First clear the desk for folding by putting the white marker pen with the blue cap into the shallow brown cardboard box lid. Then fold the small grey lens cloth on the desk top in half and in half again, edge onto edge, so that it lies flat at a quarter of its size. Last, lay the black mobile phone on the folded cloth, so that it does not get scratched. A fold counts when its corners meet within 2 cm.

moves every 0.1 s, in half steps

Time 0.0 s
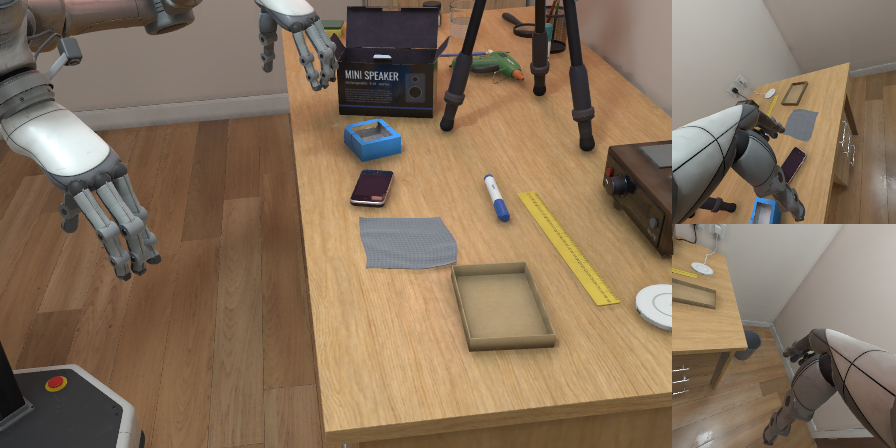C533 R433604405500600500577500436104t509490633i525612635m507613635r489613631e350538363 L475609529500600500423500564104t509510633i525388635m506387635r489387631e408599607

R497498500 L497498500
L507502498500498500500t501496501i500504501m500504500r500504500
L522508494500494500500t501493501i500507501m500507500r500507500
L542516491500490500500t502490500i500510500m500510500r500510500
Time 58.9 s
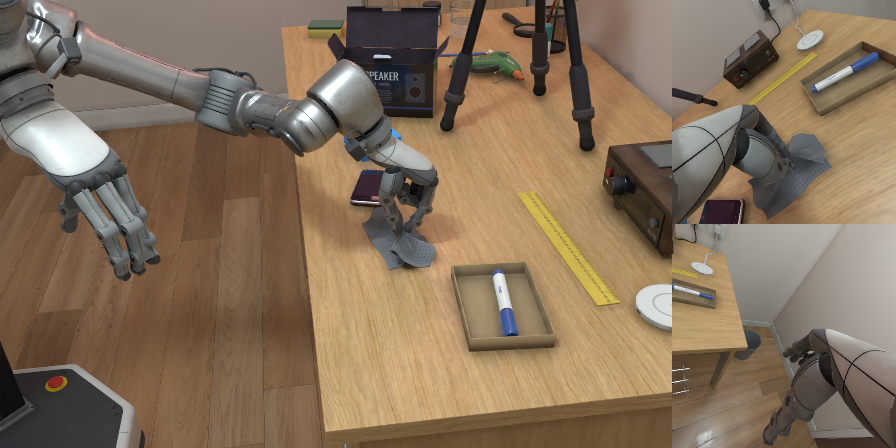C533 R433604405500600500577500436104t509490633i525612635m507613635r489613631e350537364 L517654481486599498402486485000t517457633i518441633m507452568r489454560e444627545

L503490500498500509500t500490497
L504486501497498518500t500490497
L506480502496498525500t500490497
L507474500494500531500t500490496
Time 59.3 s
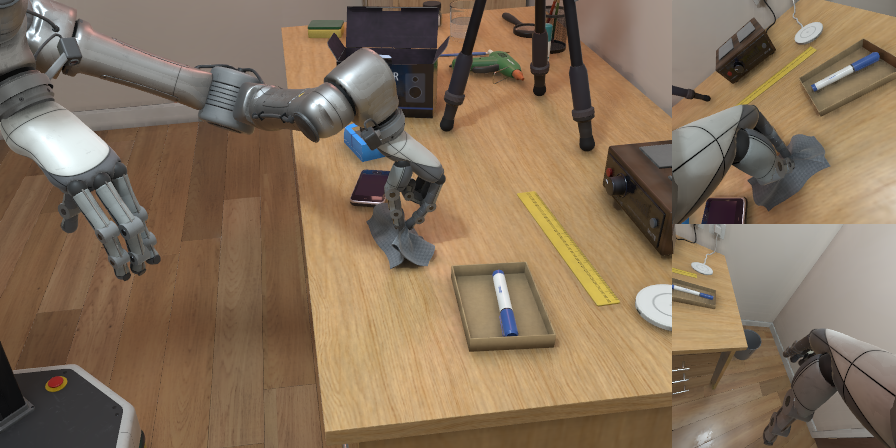C533 R433604405500600500577500436104t509490633i525612635m507613635r489613631e350537364 L517652482474596496405473484000t517457633i518441634m507452568r489454560e447624541

L510472500494502535500t500490496
L509474502495500534500t500490496
L507476500496500529500t500490497
L504480501496500525500t500490497
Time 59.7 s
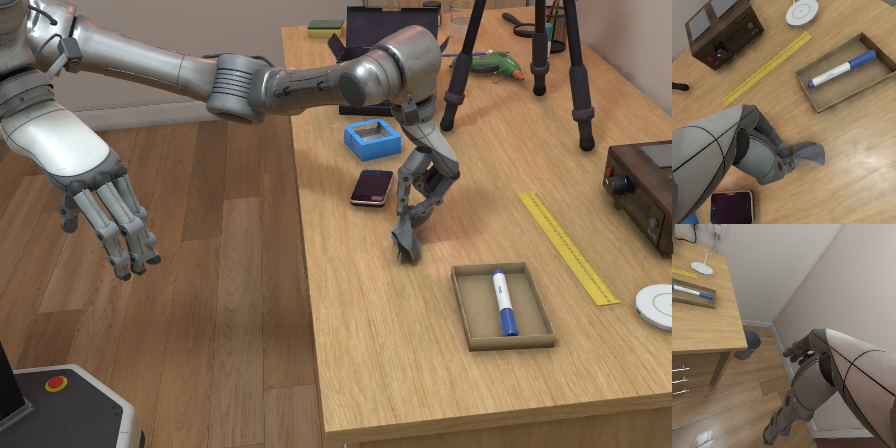C533 R433604405500600500577500436104t509490633i525612635m507613635r489613631e350537364 L519648482453588492413452486000t517457633i518441633m507452568r489454560e452615533

L502484501498500516500t500490497
L500490500498500509500t500490496
Lt500490496
L497496500t500490496
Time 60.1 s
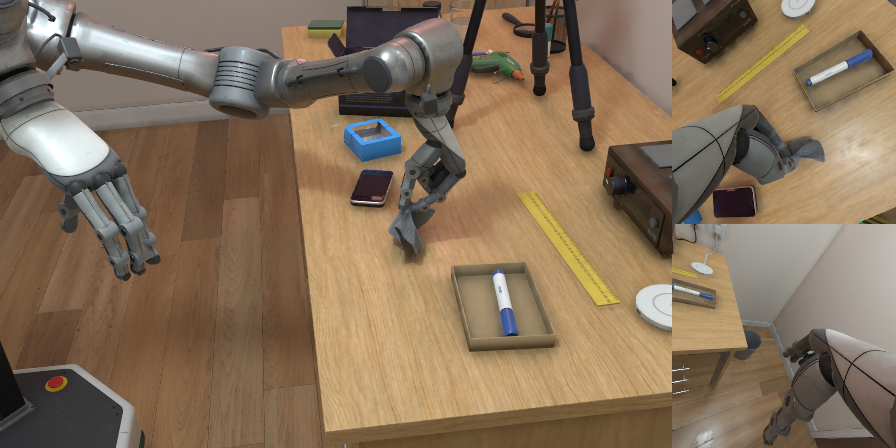C533 R433604405500600500577500436104t509490633i525612635m507613635r489613631e349537364 L519645481443582491419442487000t517457633i518441634m507452568r489454560e454612529

Lt500490496
Lt500490496
Lt500490496
Lt500490497
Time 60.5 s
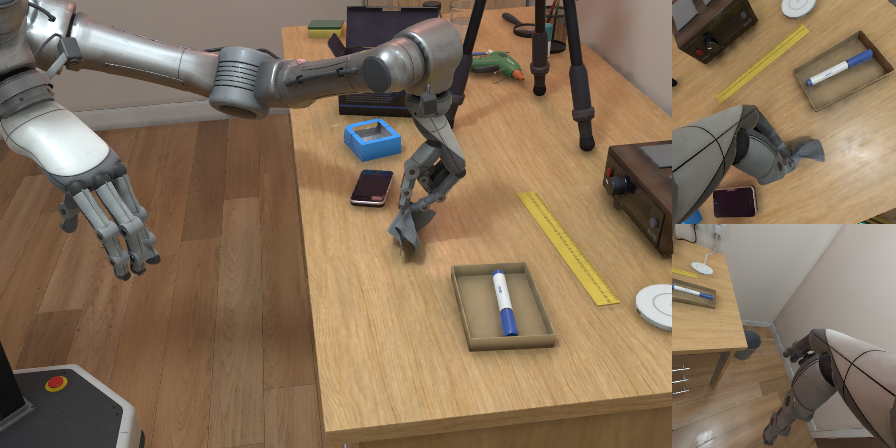C533 R433604405500600500577500436104t509490633i525612635m507613635r489613631e349537364 L519645481443582491419443487000t517457633i518441634m507452568r489454560e454612529

Lt500490497
Lt500490496
Lt500490496
Lt500490496
Lt500490496
Lt500490496
Lt500490496
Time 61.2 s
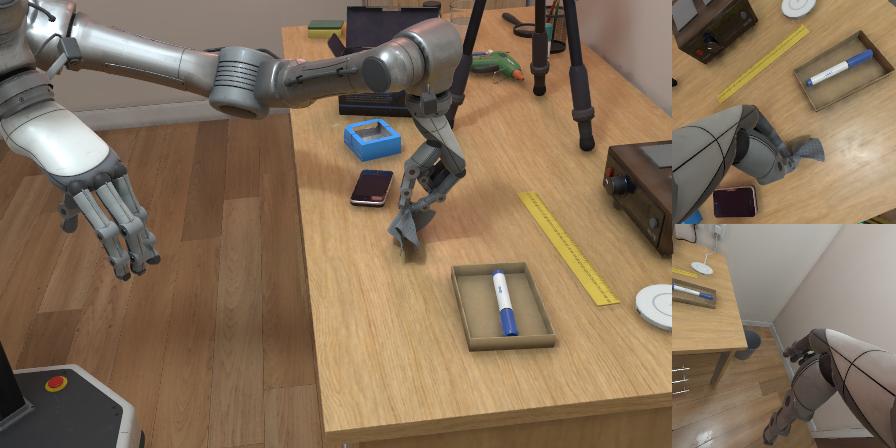C533 R433604405500600500577500436104t509490633i525612635m507613635r489613631e349537364 L519645482443582491419443487000t517457633i518441633m507452568r489454560e454612529

Lt500490497
Lt500490497
Lt500490496
Lt500490496
Lt500490496
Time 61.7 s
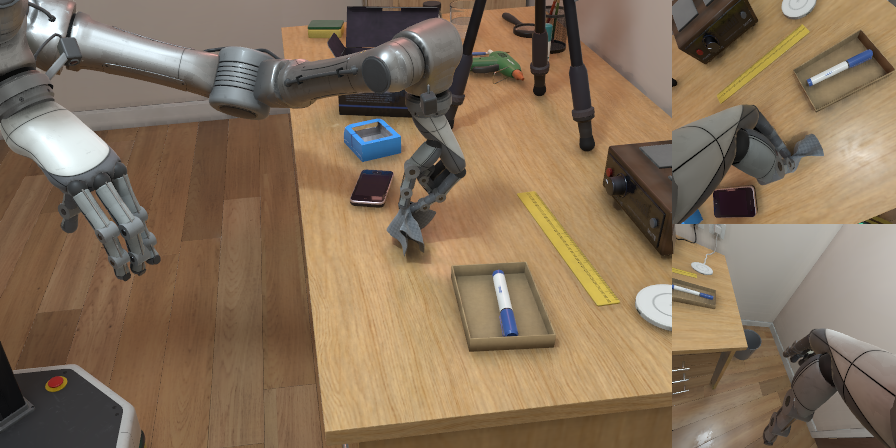C533 R433604405500600500577500436104t509490633i525612635m507613635r489613631e349537364 L519645482443582491419443487000t517457633i518441634m507452568r489454560e454612529

Lt500490496
Lt500490496
Lt500490497
Lt500490497
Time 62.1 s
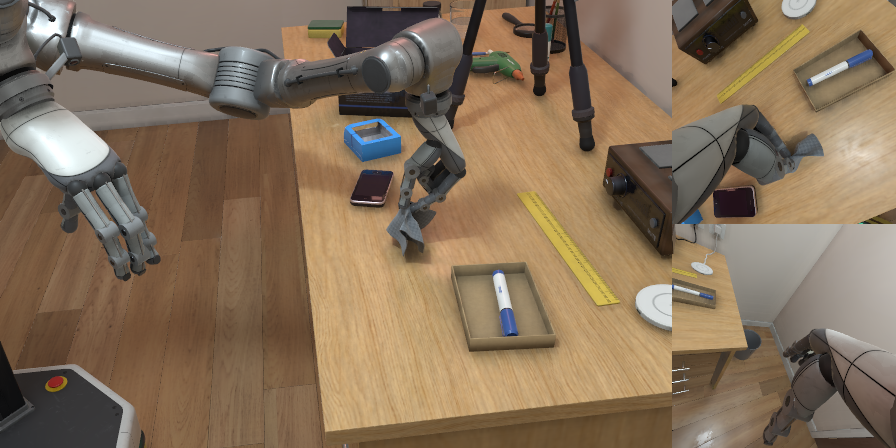C533 R433604405500600500577500436104t509490633i525612635m507613635r489613631e349537364 L519645482443582491419443487000t517457633i518441634m507452568r489454560e454612529

Lt500490496
Lt500490496
Lt500490496
Lt500490496
Lt500490496
Lt500490497
L502500501t500490497
L515506504t500490496
L529512504t500490496
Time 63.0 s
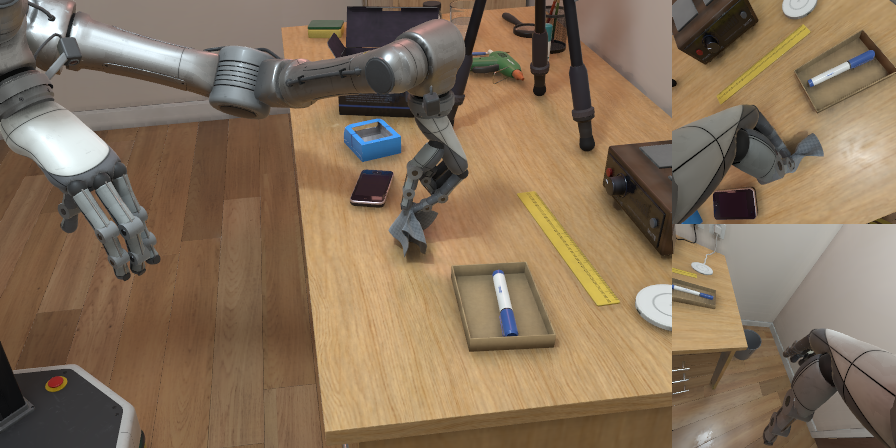C533 R433604405500600500577500436104t509490633i525612635m507613635r489613631e349537364 L521646482443582491419442487000t517457633i518441634m507452568r489454560e455611528

L536516505t500490496
L539516504t500490496
L538518506t500490496
L538516506t500490496
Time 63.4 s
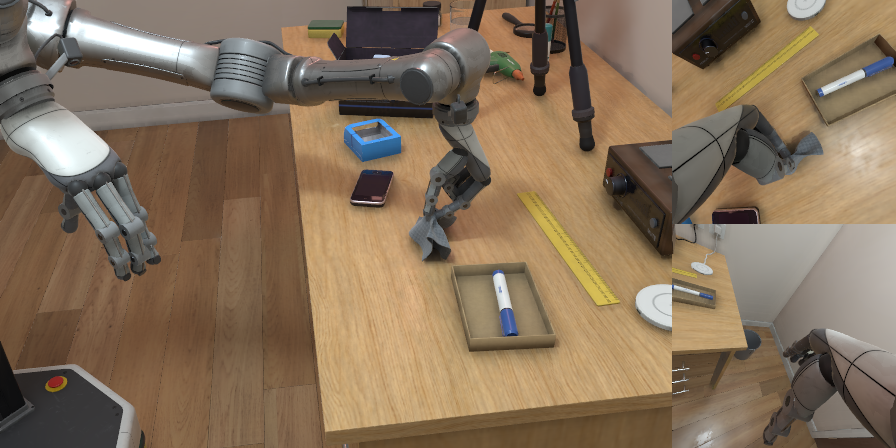C533 R433604405500600500577500436104t509490633i525612635m507613635r489613631e349537364 L530650483442581491420442487000t517457633i518441633m507452568r489454560e457605520

L535516504t500490497
L532514501t500490497e507428408
L519508502t500490497e504428418
L508494506t500490496e499454457
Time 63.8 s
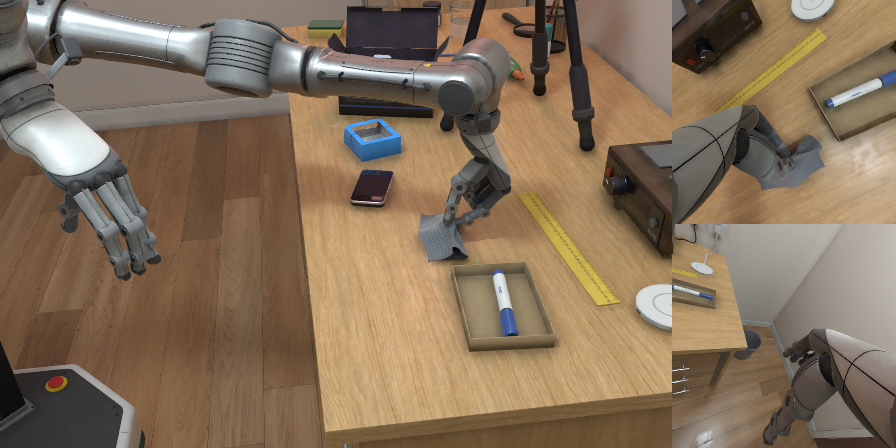C533 R433604405500600500577500436104t509490633i525612635m507613635r489613631e349537364 L537654483442581490420441488000t517457633i518441634m507452568r489454560e459591504

Lt500490496
Lt500490496
Lt500490496
Lt500490496
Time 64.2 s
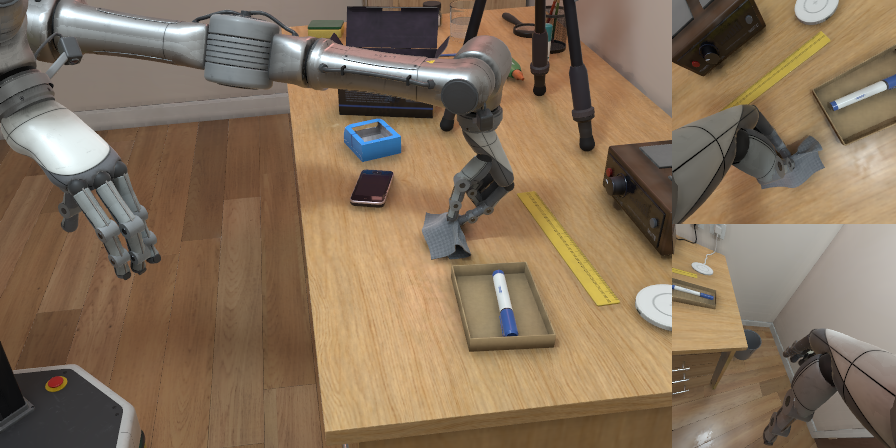C533 R433604405500600500577500436104t509490633i525612635m507613635r489613631e350537364 L538653484443582491419442487000t517457633i518441634m507452568r489454560e459589503

L490498500t500490496
Lt500490497
L490500500501500498500t500490497e496514509
L494502501503500492500t500490496e500538537
